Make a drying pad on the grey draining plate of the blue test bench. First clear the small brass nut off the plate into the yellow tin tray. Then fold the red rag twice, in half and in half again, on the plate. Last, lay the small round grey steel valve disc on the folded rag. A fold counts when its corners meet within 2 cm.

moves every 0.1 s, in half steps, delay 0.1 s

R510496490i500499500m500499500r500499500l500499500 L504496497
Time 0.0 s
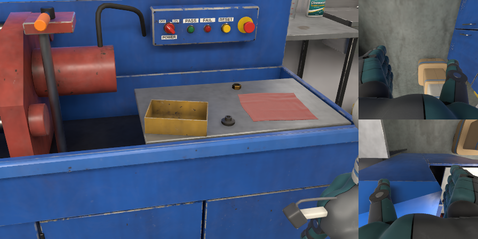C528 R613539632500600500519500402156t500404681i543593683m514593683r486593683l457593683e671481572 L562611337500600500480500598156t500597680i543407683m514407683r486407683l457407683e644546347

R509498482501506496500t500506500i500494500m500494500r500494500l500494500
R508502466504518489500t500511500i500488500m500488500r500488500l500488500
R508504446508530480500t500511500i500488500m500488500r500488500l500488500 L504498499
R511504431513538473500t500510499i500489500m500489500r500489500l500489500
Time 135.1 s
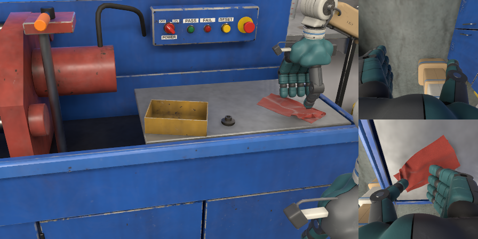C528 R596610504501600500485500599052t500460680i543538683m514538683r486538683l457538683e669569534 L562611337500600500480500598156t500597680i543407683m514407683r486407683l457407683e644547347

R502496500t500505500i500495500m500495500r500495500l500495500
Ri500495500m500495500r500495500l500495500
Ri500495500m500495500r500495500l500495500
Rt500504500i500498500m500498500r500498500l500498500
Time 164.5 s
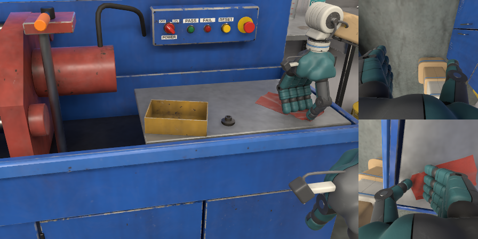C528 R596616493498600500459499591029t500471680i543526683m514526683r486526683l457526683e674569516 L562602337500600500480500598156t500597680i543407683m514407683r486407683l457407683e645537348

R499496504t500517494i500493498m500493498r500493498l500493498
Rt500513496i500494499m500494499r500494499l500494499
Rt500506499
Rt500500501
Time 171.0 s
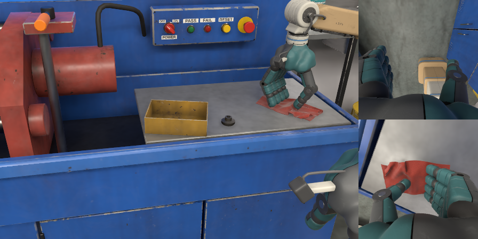C528 R588617512501600499427501568039t500465680i543530683m514530683r486530683l457530683e668560532 L562601337500600500480500598156t500597680i543407683m514407683r486407683l457407683e644537348

Rt500504500i500496500m500496500r500496500l500496500
R504502499t500504500i500496500m500496500r500496500l500496500
Rt500504500i500496500m500496500r500496500l500496500
Rt500504500i500496500m500496500r500496500l500496500
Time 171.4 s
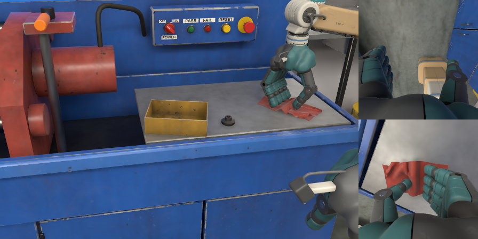C528 R588617512501600499427501568029t500469680i543524683m514524683r486524683l457524683e668560532 L562602337500600500480500598156t500597680i543407683m514407683r486407683l457407683e644537348

Rt500504500i500496500m500496500r500496500l500496500
R504504499t500504501i500496501m500496501r500496501l500496501
Rt500504501i500496501m500496501r500496501l500496501
R504502499i500496500m500496500r500496500l500496500
Rt500504500i500495500m500495500r500495500l500495500
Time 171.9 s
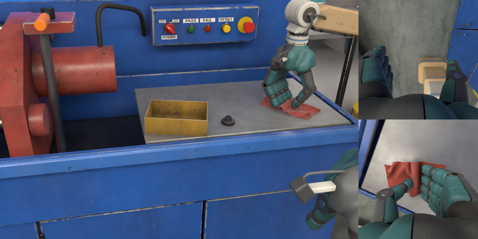C528 R589617512500600499427501568020t500473680i543519684m514519684r486519684l457519684e668560532 L562601337500600500480500598156t500597680i543407683m514407683r486407683l457407683e644537348

Rt500505500i500495500m500495500r500495500l500495500
Rt500505500i500495500m500495500r500495500l500495500
Rt500505500i500495500m500495500r500495500l500495500
Rt500504500i500495500m500495500r500495500l500495500
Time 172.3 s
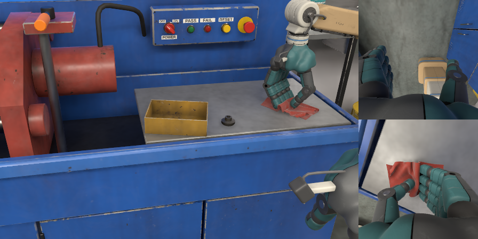C528 R589617511501600499427501568011t500477680i543514683m514514683r486514683l457514683e668560532 L562601337500600500480500598156t500597680i543407683m514407683r486407683l457407683e644537348

Rt500504500i500495500m500495500r500495500l500495500
Rt500504500i500495500m500495500r500495500l500495500
Ri500496500m500496500r500496500l500496500
Rt500504500i500496500m500496500r500496500l500496500
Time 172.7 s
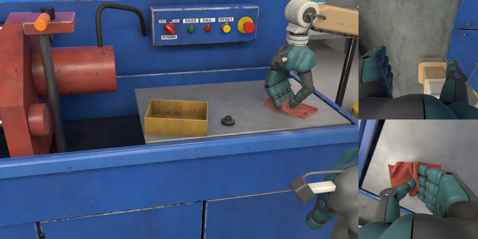C528 R589617512501600499427501568000t500482680i543508683m514508683r486508683l457508683e669560532 L562601337500600500480500598156t500597680i543407683m514407683r486407683l457407683e644537348

R504504499i500496500m500496500r500496500l500496500
Rt500503499i500499499m500499499r500499499l500499499
Rt500511496i500495498m500495498r500495498l500495498
R504504499t500518492i500492496m500492496r500492496l500492496
R502502500t500519492
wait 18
R502480498497500496500
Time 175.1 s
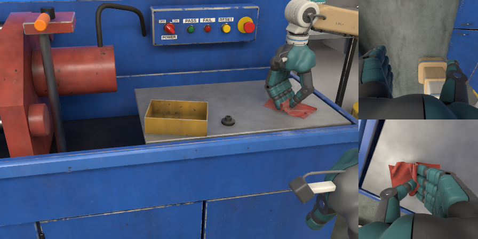C528 R588617512501600499427501568000t500483680i543505683m514505683r486505683l457505683e668560532 L562601337500600500480500598156t500597680i543407683m514407683r486407683l457407683e644537348

R501464496492500489500
R497456494484500483500
R497456494477500478500
R496454491477506478500
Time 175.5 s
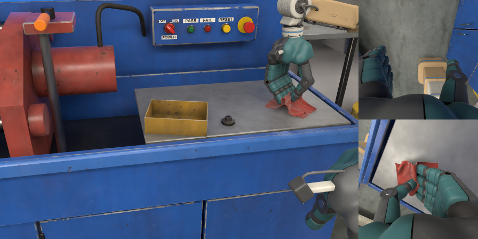C528 R588611511510599491427514567000t500483680i543505683m514505683r486505683l457505683e663556535 L562601337500600500480500598156t500597680i543407683m514407683r486407683l457407683e644537347

R496456489480514480500
R496460489482524483500
R498464488486530489500
R500468488486532491500
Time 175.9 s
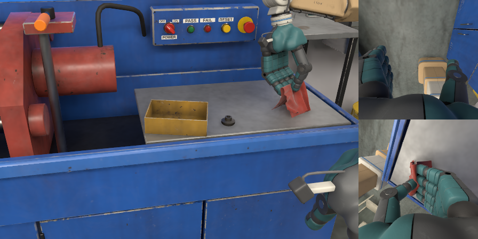C528 R587602508522594474441534573000t500483680i543505683m514505683r486505683l457505683e655549538 L562602337500600500480500598156t500597680i543407683m514407683r486407683l457407683e645537347

R500472488486534492500
R497478486486534492500
R499484486487534494500
R500490488487534496500
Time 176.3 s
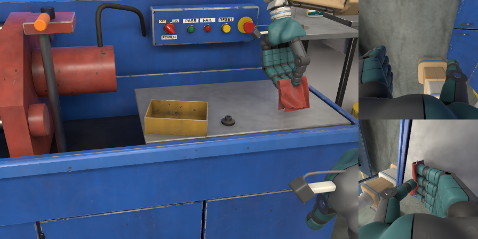C528 R586597505519590460463544581000t500483680i543505683m514505683r486505683l457505683e655545543 L562601337500600500480500598156t500597680i543407683m514407683r486407683l457407683e645537347

R500494492487534496500
R502496491487534498500
R502496491487536498500
R502498489487536498500
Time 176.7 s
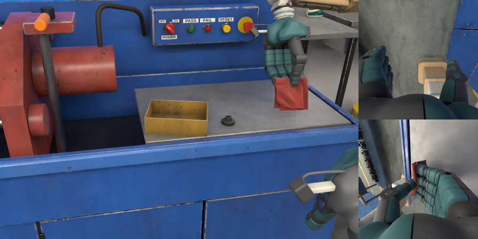C528 R585597503509585448486553584000t500483680i543505683m514505683r486505683l457505683e661544548 L562601337500600500480500598156t500597680i543407683m514407683r486407683l457407683e645537347

R502500489488534500500
R502500489488534502500
R504500489486536503500
R504502491486536503500
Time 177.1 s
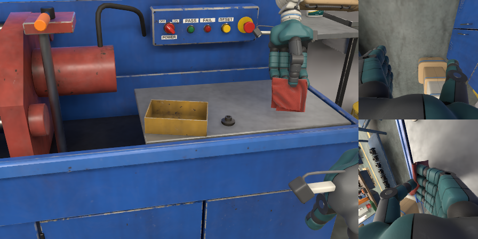C528 R585597501494580440508560580000t500483680i543505683m514505683r486505683l457505683e670542553 L562601337500600500480500598156t500597680i543407683m514407683r486407683l457407683e645537347

R505502493489534504500
R505502493489534504500
R507504497489534504500
R514510511491528504500
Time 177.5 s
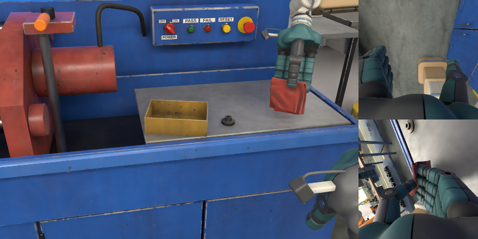C528 R585598500478575437525566571000t500484679i543505683m514505683r486505683l457505683e681541557 L562601337500600500480500598156t500597680i543407683m514407683r486407683l457407683e644537347

R524520528493522505500
R532530547496512503500
R538538560
R537542562
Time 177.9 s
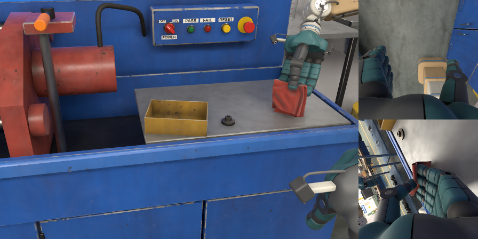C528 R590604508466571438534570562000t500484679i543505683m514505683r486505683l457505683e692538560 L562601337500600500480500598156t500597680i543407683m514407683r486407683l457407683e644537347

R536546558
R529538545
R523526532
R513512516
